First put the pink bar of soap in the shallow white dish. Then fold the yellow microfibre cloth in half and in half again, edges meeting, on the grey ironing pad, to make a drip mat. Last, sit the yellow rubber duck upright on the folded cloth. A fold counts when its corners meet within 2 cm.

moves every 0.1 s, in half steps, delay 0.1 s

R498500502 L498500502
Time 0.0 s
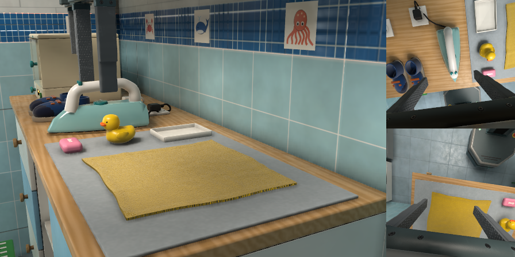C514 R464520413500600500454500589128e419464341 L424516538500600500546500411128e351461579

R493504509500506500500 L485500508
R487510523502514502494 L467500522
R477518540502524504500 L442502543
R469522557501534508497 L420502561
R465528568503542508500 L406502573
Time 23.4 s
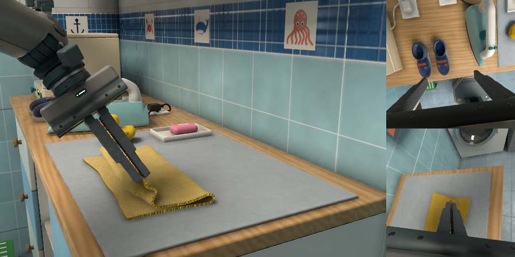C514 R482558403559580488424550458003e416477335 L391517563500600500546500411128e318463603

R491516489
hold
hold
hold
hold
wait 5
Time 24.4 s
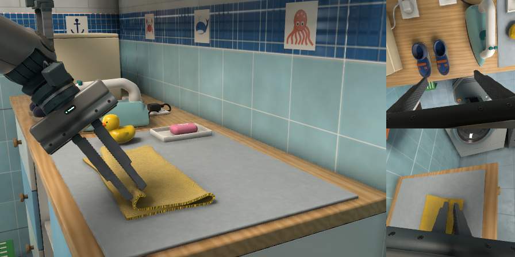C514 R480561401561579489425553461015e414478333 L391517563500600500546500411128e318463603

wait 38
R498502500500500500514
hold
hold
R498500500
hold
hold
R490472501
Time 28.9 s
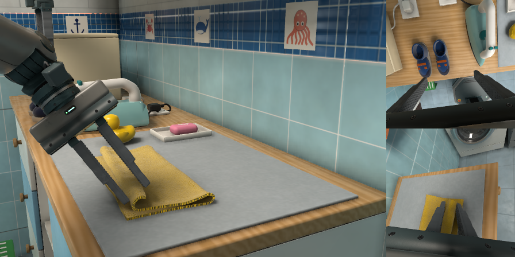C514 R480561400561579489424553461029e414478333 L391517563500600500546500411128e318463603

R484444502
R479422504498494500500
R481422504496486500503
R489442505492474501500
R498468504488464503500
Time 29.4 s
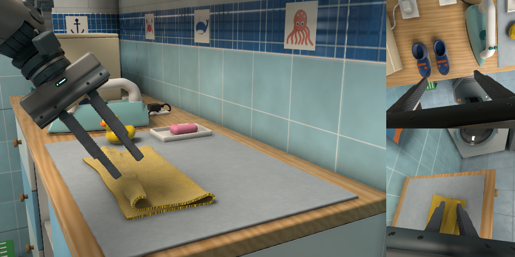C514 R477550401561579491426552457032e411475330 L391517563500600500546500411128e318463603

R504488502486458502500
R506498501486456502500
R508504501488454503500e479492477 Le500500500
R510506501488454503503
R512506501485454504500
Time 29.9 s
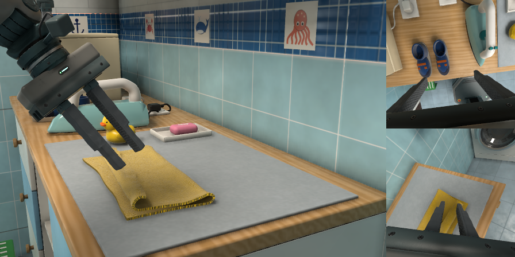C514 R478547402561579502442546432032e407474325 L391517563500600500546500411128e318463603

R510508501485454504500
R510508501485454504500
R510508499488454503500
R510508499488454503500
R510508499486454502504
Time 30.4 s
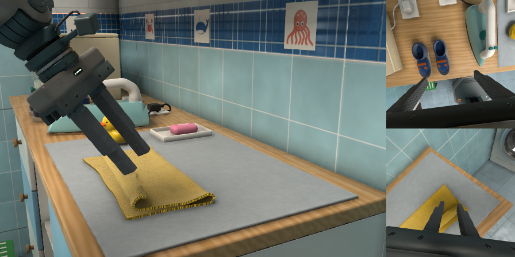C514 R481549402556582513467536413035e404473322 L391517563500600500546500411128e318463603

R508508501486454502500
R508508501486454502500
R508508499486454502500
R508508499486454502500
R508508499487454505500e505490507
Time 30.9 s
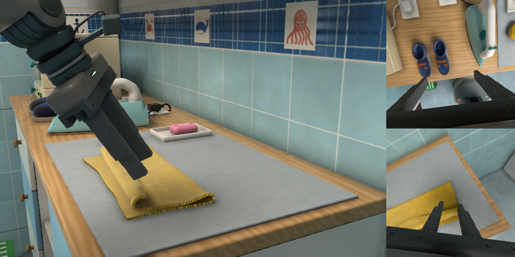C514 R483551402548585521497526404039e402473320 L391517563500600500546500411128e318463603

R508508499485452504503e509490509
R508508499486452502500e511488511
R506510499486454502500
R506508499488456503500
R506508499488460503500
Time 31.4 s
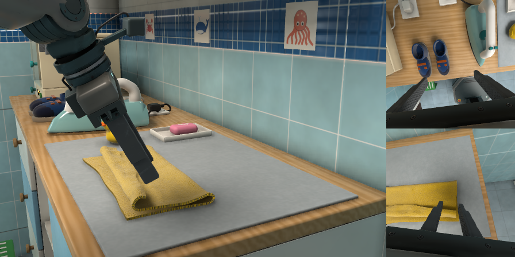C514 R485552401538589527528517406042e404471322 L391517563500600500546500411128e318463603

R504504498490468503500
R502504498494478501500
hold
R498502498498496500500
hold
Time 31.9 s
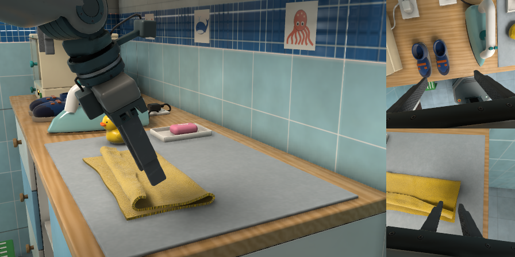C514 R486553401531590529545513412042e406471324 L391517563500600500546500411128e318463603

hold
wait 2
R495502528496500502516
R493504556491500505540
R491508594487500508500
R490510616482500512530e580474606
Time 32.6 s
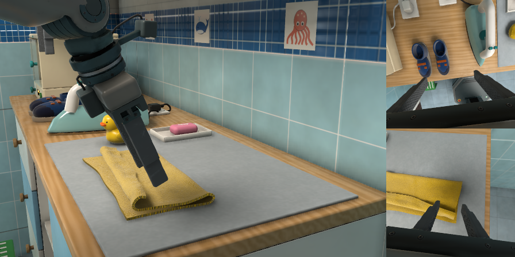C514 R486554404530591527545511411075e409470327 L391516563500600500546500411128e318463603

R486512629480500512500e585470627
R486510631480500512523
R486512627480500512500
R486518613482500512500
R484536581
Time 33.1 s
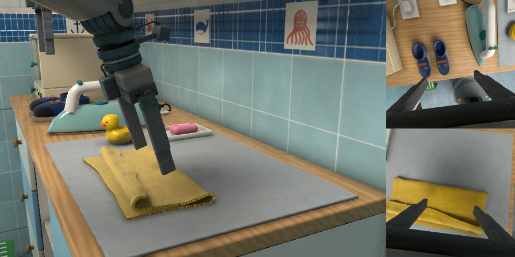C514 R484556429522596515544503410128e425465351 L391517563500600500546500411128e318463603

R481552544
R467552506498500502500
R450540482e494510481
R435522470e485498460 L498500498
R426510465
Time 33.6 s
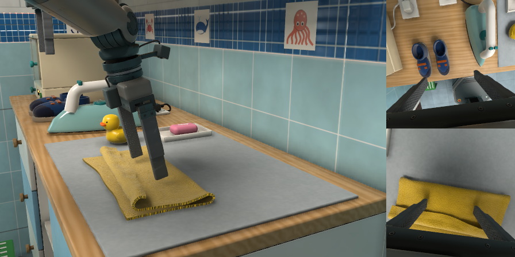C514 R480564439518598509544500410128e430468362 L391517563500600500546500411128e318463603

R422502462
R422500460
R428500463
R437502470
R458502481
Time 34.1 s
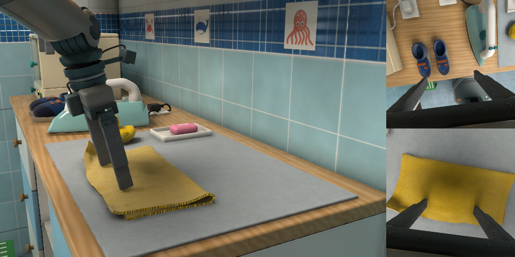C514 R464565431519598509544500410128e425468351 L391516563500600500546500411128e318463603

hold
R492500497
hold
hold
hold
R496474498e497482496
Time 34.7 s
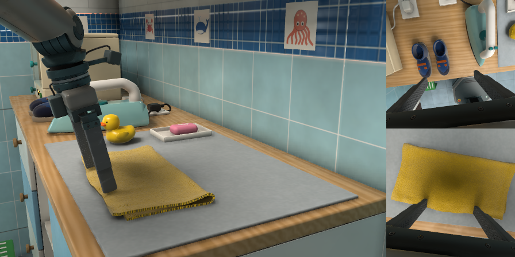C514 R459565429518598509544500410128e423468347 L391517563500600500546500411128e318463603

R497446496500500498493
R505414489
R523406479502500496473
R557432463505500493500
R589470448505500489480e478500465
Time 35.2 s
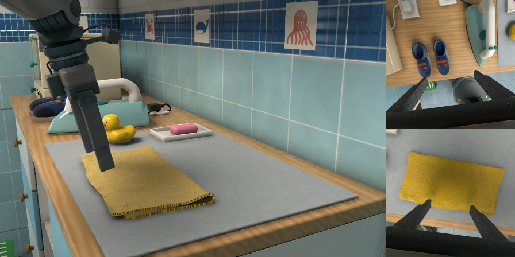C514 R460554427520598510544500410099e421463344 L391517563500600500546500411128e318463603

R612502439506500485500e482510470
R623514436506500483480e488514480
R623518434508500483500e490516483
R621520436508500483485
R612528439508500483500
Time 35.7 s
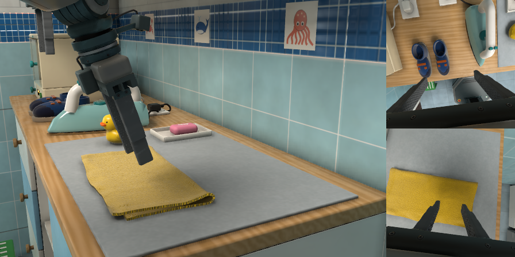C514 R482552416528595514544500410059e417465338 L391517563500600500546500411128e318463603

R597540447506500485500
R567554464
R534564482
R511560493
R500546500500500498489
